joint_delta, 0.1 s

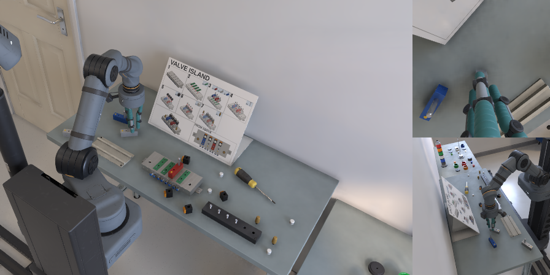R joints -71 54 38 90 -16 60 3, 503 268 905, 0 0 -100, -4 -100 0, 24. Torso joints 736. Base. Camera -434 -607 2087, 63 35 -69, 55 -83 7

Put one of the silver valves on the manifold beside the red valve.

R500500500500500500500476 B500500500
